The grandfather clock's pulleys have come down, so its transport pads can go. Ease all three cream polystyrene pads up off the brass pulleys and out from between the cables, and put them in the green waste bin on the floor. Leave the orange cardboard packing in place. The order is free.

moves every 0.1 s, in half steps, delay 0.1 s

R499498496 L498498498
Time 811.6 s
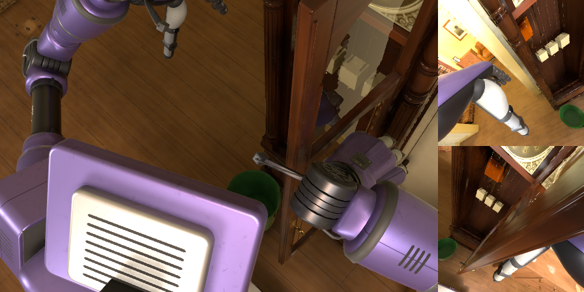C565 R546760342500600500570500571168t526482716i537682718m507683719r478684713l451681680e615717249 L459762458500600500430500429168t526518716i537318718m507317719r478316713l451319680e348772443

R498498498 L498498498i499500500m500503500
Li496500500m500534497r500518502l500504502
Li493500499m501576474r501572489l503539511
Li492500499m503592433r503602448l510593492
Li494499499m503563427r504582408l513603443
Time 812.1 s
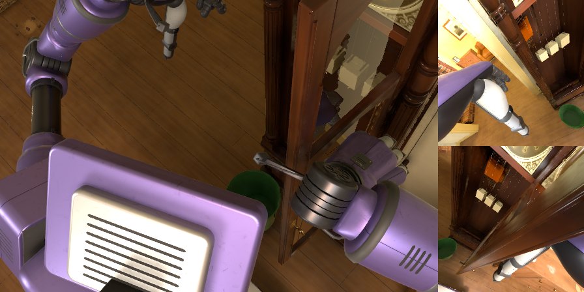C565 R546760342500600500570500571168t526482716i537682718m507683719r478684713l451681680e615717249 L459762458499600500430499429133t526519716i529318718m508400686r479396695l455372690e348772444

Lm503524451r503534423l508561421
Li499500500m501505482r501505462l502514442
Lm500501490l500499480
Lm500500493r501500497l502500496
Ll501500497
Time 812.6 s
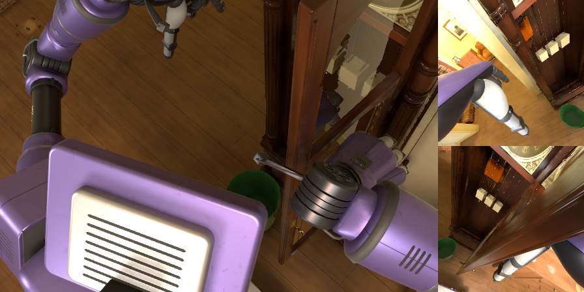C565 R546760342500600500570500571168t526482716i537682718m507683719r478684713l451681680e615717249 L459762458499600500430500429122t526519716i527317717m511424631r483430617l463434609e348772443

Ll501500497
Ll501499498
Lt500498501i500507502l500498497
L503502494502502498500t500490501i500517502e508506501
L509506489503506496500t500486502i500517502e492504497
R496498497 L514510484507510491500t500487501i500512500
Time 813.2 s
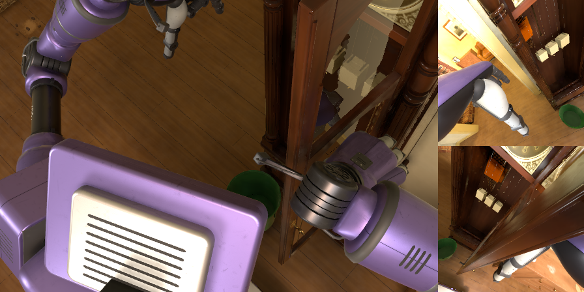C565 R546760342500600500570500571168t526482716i537682718m507683719r478684713l451681680e615717249 L460763457500600501428501430105t526510717i527334720m511424631r483430616l463432604e346772443

L519514479510514487500i500511500
L528522470512518482500i500511500
L534528465514520480500t500495499i500511500
L538532465513522478500t500489500i500511500
L538532467513522478500t500489500i500511500
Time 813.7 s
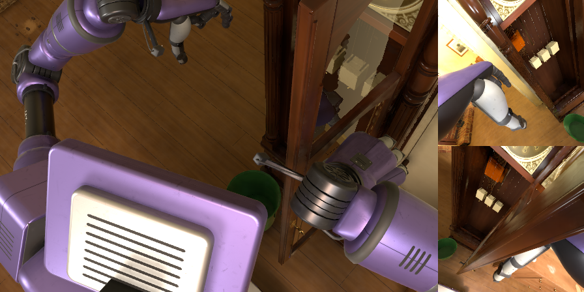C565 R546760342500600500570500571168t526482716i537682718m507683719r478684713l451681680e615717249 L468769452513599511420517442086t527499718i527350720m511424631r483430616l463432604e336780438

L536530469511522476500t500490500i500504500
L536530469509522477500t500490500i500503500
L537532471509522477500t500490500
L537532473509522475500t500498500i499500500
L539532475507520475500t500494499i500509499m500500497r499499498l501500498
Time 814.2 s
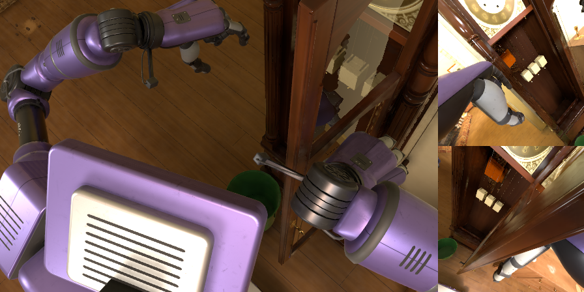C565 R546760342500600500570500571168t526482716i537682718m507683719r478684713l451681680e615717249 L480777445534593516415538463065t527482718i527358720m511424631r483430616l463432604e325793428

L541534474507518473500t500498500i500501500m500500499r499500500l501500500
L547540474508514471500t500496500
L553544473508512467500r500500501l500500501
L561546472509508462500m500500501e538638422
L563548474509502462500
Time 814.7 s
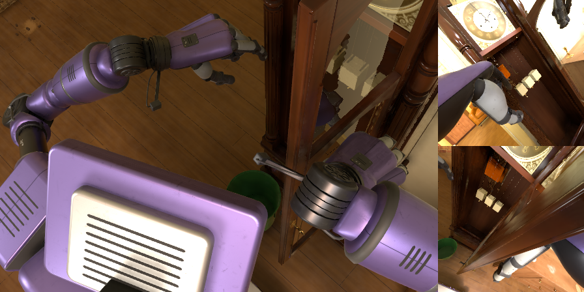C565 R546760342500600500570500571168t526482716i537682718m507683719r478684713l451681680e615717249 L495786438558580516423561479060t527478718i526359720m511424629r482430616l463432604e324818413

L563548474509496464500
L561542476510492466500
L560538478510490468500
L556534481508488471500
L554534483509488473500
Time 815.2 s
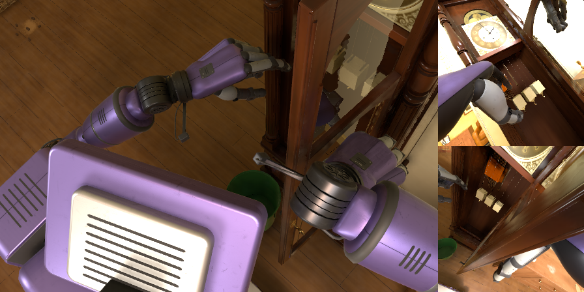C565 R546760342500600500570500571168t526482716i537682718m507683719r478684713l451681680e615717249 L513796433578557525445582483060t527478718i526359720m511424630r482430616l462432604e339850385

L554532483509486475500
L556532485511484474500
L561532486511484474500
L563536488511484474500
L567536489513482474500
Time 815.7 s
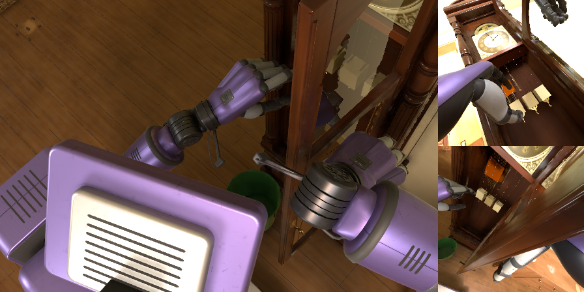C565 R546760342500600500570500571168t526482716i537682718m507683719r478684713l451681680e615717249 L531804431585532542471595486060t527478718i526359720m511424630r482430616l462432604e360868352

L575540488515482474500
L579540490515482474500
L580538496513482476500
L575530504510486483500
L564520510507490489500e588492511
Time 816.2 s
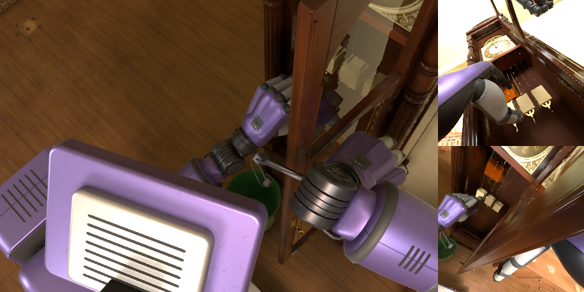C565 R546760342500600500570500571168t526482716i537682718m507683719r478684713l451681680e615717249 L550812431581504558496600498060t527478718i526359720m511424630r482430616l463432604e388872330

L546510516503494496500e559492533
L528504516e537492537
L514498512e521494534
L503496504e511496523
Le508498515
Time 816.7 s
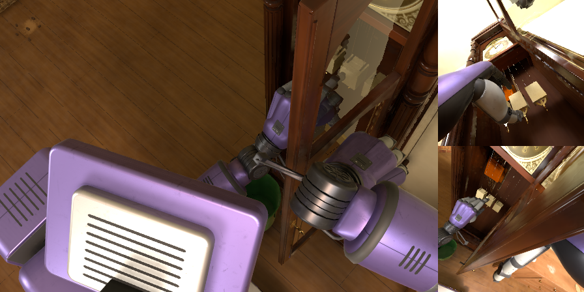C565 R546760342500600500570500571168t526482716i537682718m507683719r478684713l451681680e615717249 L558813435580501560499600500060t527478718i526359720m511424630r482430616l462432604e395871334

hold
L498498498500500500500
hold
hold
hold
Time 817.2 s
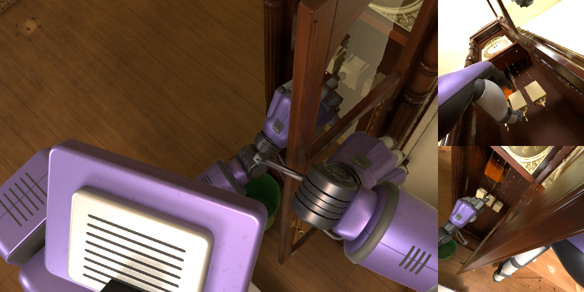C565 R546760342500600500570500571168t526482716i537682718m507683719r478684713l451681680e615717249 L558813435580502560499600499060t527478718i526359720m511424630r482430616l463432604e395871334

L498496498
L496494497
hold
hold
hold
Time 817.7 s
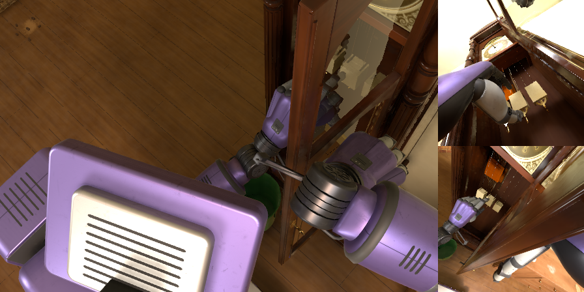C565 R546760342500600500570500571168t526482716i537682718m507683719r478684713l451681680e615717249 L557813435580502560498600499060t527478718i526359720m511424630r482430616l462432604e394871334

L507494509
L517488520
L524486527
L523488525
L519494520
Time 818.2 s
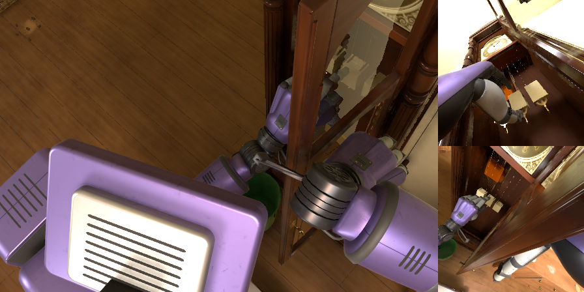C565 R546760342500600500570500571168t526482716i537682718m507683719r478684713l451681680e615717249 L561811439580501560499600499060t527478718i526359720m511424630r482430616l463432604e399870339

L512494517t500496500i500504500
L508500511t500495500i500505500
L505496505i500505500
Lt500496500i500505500
L500498498t500496500i500505500
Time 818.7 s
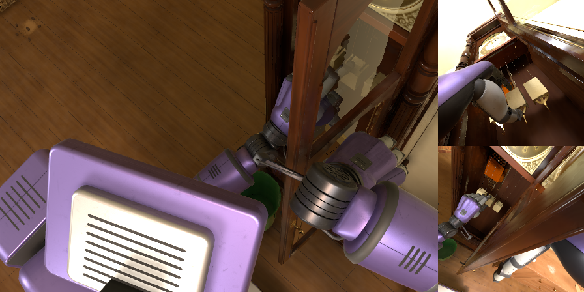C565 R546760342500600500570500571168t526482716i537682718m507683719r478684713l451681680e615717249 L565811443580501560499600499053t527473718i527365720m511424630r482430616l463432604e402869342

Lt500496500i500506500
Lt500496500i500506500
Lt499496500i499506500
Lt499500500i500502500
Lt500494499i500507499m500500498r500500498l501500498
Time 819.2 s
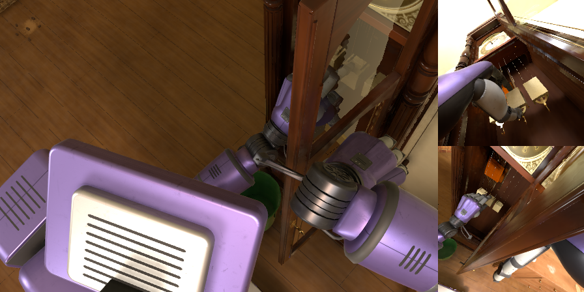C565 R546760342500600500570500571168t526482716i537682718m507683719r478684713l451681680e615717249 L565811443580502560499600499046t526469718i526371720m511424630r482430616l463432604e402869341

L498496498t501488498i501512498m500501494r500500495l501499495
L498488498t502484498i502516497r500500495
L498478498t501485498m500500494r500500495l501499496e515494520
L498468498t501482498i502518497m500500494r500499495l501499496e513494524
L498464498m500500494r500499495l501499496e515494522
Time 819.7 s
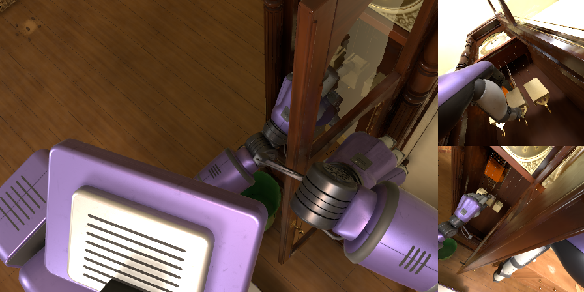C565 R546760342500600500570500571168t526482716i537682718m507683719r478684713l451681680e615717249 L565807443580502560498600499043t527468718i527373719m511424621r483430608l463430598e402869343

L497464496m500500495r500499495l501499496e518494516
L497468494t501482497m500500495r500499495l500499496e520494512
L491472491m500500495r500499495l500499496e513496508
L486480486m500499496r499499496l500499496e503498508
L477486477m500498497r499498497l500499497e491500505
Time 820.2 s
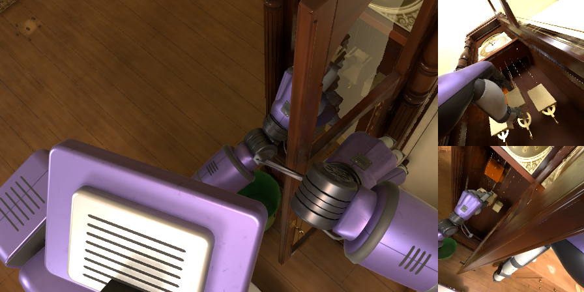C565 R546760342500600500570500571168t526482716i537682718m507683719r478684713l451681680e615717249 L563800441580502560498600499043t526468718i527372719m511424612r483429600l462428591e403869342

L470494470e483504494
L458496457m500498498r500497498l500499499e473508481
L451500450e466510470
L447516448498498502500e460508459
L447536452495498507500e455508451
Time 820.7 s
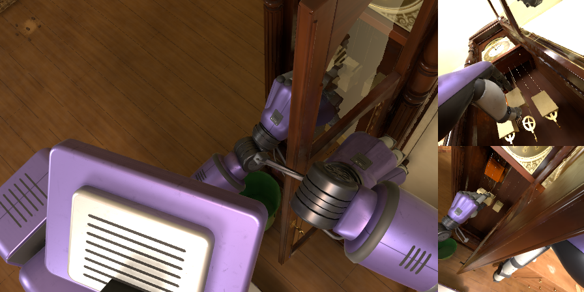C565 R546760342500600500570500571168t526482716i537682718m507683719r478684713l451681680e615717249 L553800432580503560497600499044t526467718i527372719m511421610r483425598l461427589e392872331

L448558460489500511500e453506452
L452574470488500514500e452504456
L457582477486500516500e462500455
L461584481486498518500e475498451
R498498498 L468578484486498518500e488496453
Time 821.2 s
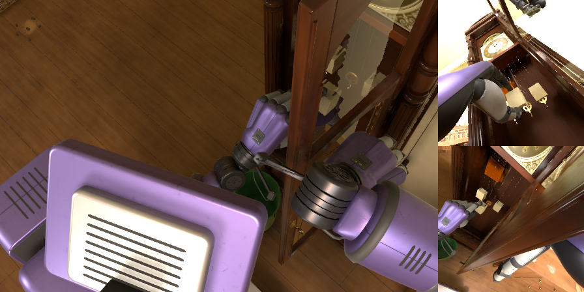C565 R546760342500600500570500571168t526482716i537682718m507683719r478684713l451681680e615717249 L541819424577520560484598487044t526467718i527372719m511421610r483425598l461427589e378872314

L472566488488498516500e497494458
L477550491491500511500e506494467
L483536492493500509500e513498476
L491518495e522500485
L496506499e526500495
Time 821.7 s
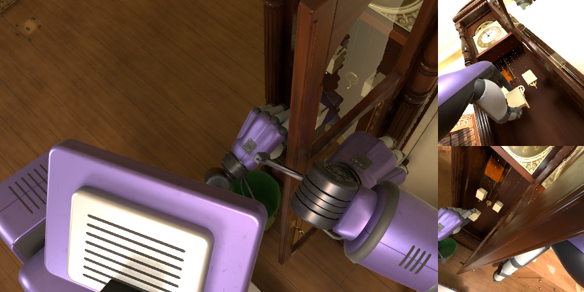C565 R546760342500600500570500571168t526482716i537682718m507683719r478684713l451681680e615717249 L535834421575533558474594479044t526467718i527372719m511421610r483425598l461427589e374871305

Le522500501
hold
hold
L496510499498498502500
L492522497497498504500
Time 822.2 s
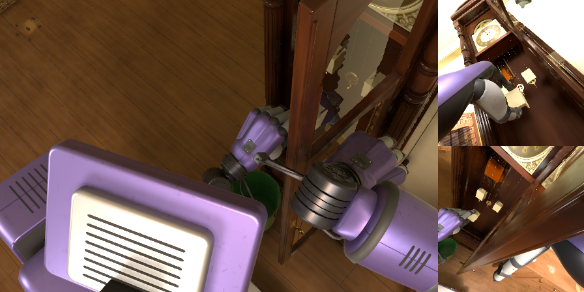C565 R546760342500600500570500571168t526482716i537682718m507683719r478684713l451681680e615717249 L534835421574534558473594479044t526467718i527372719m511421610r483425598l461427589e375871303

L485536494493500509500
L479548493491500511500e511496478
L475564491488498516500e507496477
L473580491486498518500e505494477
L469588494485498520500e504494481
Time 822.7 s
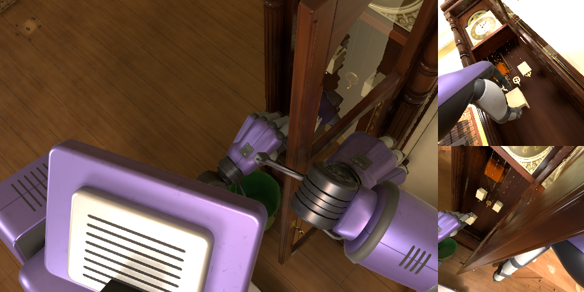C565 R546760342500600500570500571168t526482716i537682718m507683719r478684713l451681680e615717249 L530849420569547555463589471044t526467718i527372719m511421610r483425598l461427589e373869295

L467592492483498520500e499498490
L467592492483498520500e496500499
L467592492483498522500e493502509
L469592492483498522500e489504522
L469592492483496522500e484508534
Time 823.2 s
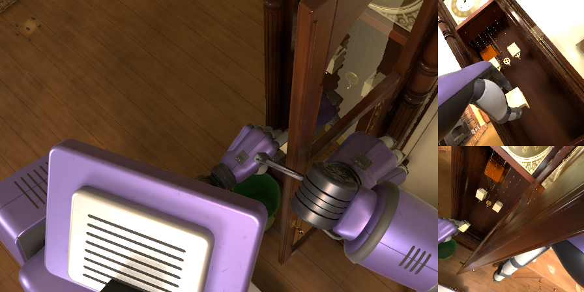C565 R546760342500600500570500571168t526482716i537682718m507683719r478684713l451681680e615717249 L521875417558567547449575458044t526467718i527372719m511421610r483425598l461427589e366868293

L469592492483498522500e478508547
L467592492483498522500e475510558
L467592492483498522500t502482497r499499499e481508557
L469594494483500522500e481510567
L473592493483500522500e470508593
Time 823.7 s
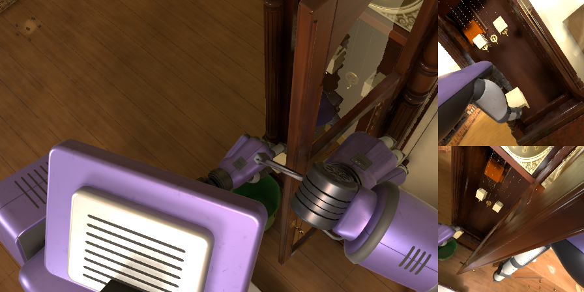C565 R546760342500600500570500571168t526482716i537682718m507683719r478684713l451681680e615717249 L511905415541584534436554445044t527467718i527372719m511421610r482425598l461426589e357869303

L471594494483500522500e464506612
L469594494483500520500e462502622
L469596494483500520500e467498629
L469596496483500520500e486498607
L471596496482502518500e508500576
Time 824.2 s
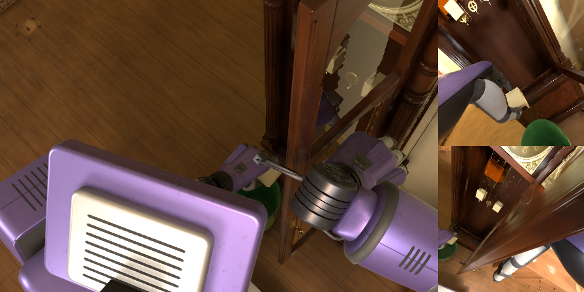C565 R546760342500600500570500571168t526482716i537682718m507683719r478684713l451681680e615717249 L503929413525594523430534437044t527467718i527372719m511421610r482425598l461426589e347869326

L473596493482502518500e520502558
L475594493484500516500e527504549
L479588495486500514500
L481580496489500511500
L488564498493500509500
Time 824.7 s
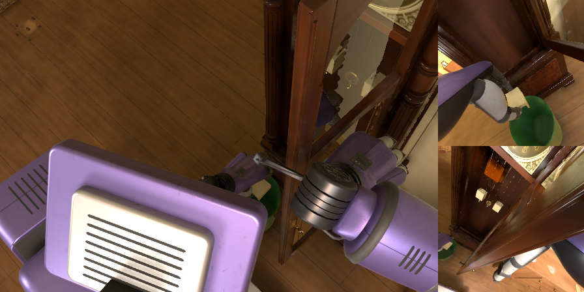C565 R546760342500600500570500571168t526482716i537682718m507683719r478684713l451681680e615717249 L495955411510599509426514434044t527467718i527372719m511421610r482425598l461426589e350869335

L491552495495500505500
L496534499498500502500
L498520498
L499506496
hold
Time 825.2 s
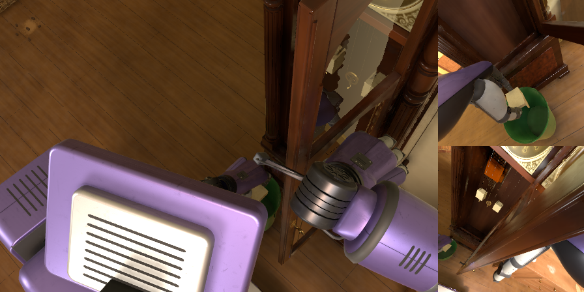C565 R546760342500600500570500571168t526482716i537682718m507683719r478684713l451681680e615717249 L494966411507600505426509434044t527467718i527372719m511421610r482425598l461426589e353870336

hold
hold
hold
hold
L500500500
